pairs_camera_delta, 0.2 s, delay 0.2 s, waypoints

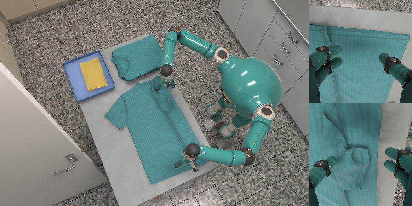R 67 -92 1917, -1 41 91, 90 -39 19, 78, tips 0 -47 146, 12 47 147, -12 48 147. L 164 340 1632, -11 46 88, -90 34 -28, 59, tips 0 39 146, 12 -38 147, -12 -38 147. Base. Camera 1794, -1 -40 -92

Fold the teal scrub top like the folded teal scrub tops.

R: position x=+13 y=+24 z=+20 rotation rx=+3.2 ry=+6.5 rz=-3.0 grip=-24 thumb thumb_x=+0 thumb_y=+8 thumb_z=+0 index index_x=+0 index_y=-19 index_z=+0 middle middle_x=+0 middle_y=-19 middle_z=+0 | L: position x=+0 y=+0 z=+0 grip=+1 thumb thumb_x=+0 thumb_y=+0 thumb_z=+0 | base forward=+1 left=+0 turn_left=+0.0
